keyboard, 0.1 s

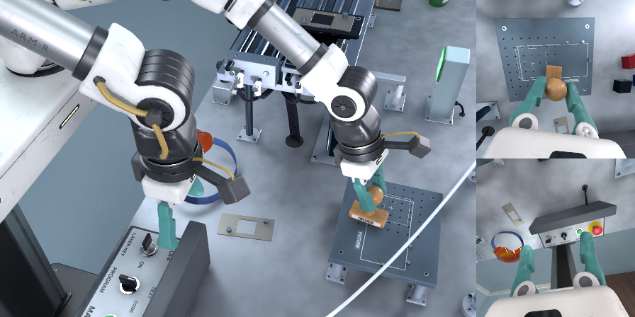R -86 503 395, 0 100 0, -32 0 -95, 72. L 202 646 537, 28 94 -20, -58 0 -81, 27. Camera 1566, -2 72 70, 100 3 0

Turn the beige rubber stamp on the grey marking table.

L> s1 e4 x27
